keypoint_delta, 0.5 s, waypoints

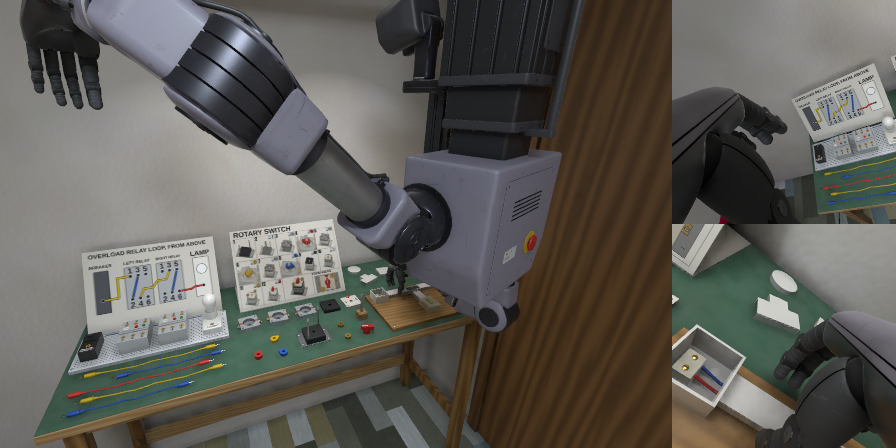R 237 694 1143, -3 100 1, -37 -1 93, 47, tips 15 16 124, 23 78 126, 5 78 126, -11 40 66, -27 38 59. L -380 7 551, 0 100 0, 66 0 -75, 96, tips 15 12 123, 26 -105 124, 5 -106 125, -16 -106 122, -40 -102 103. Base. Camera 746, 0 35 94, 100 -1 0

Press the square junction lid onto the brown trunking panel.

R483491695506498474504500521t500488500i501512500m500511500r500500499l500500499 L500500500 B500500500
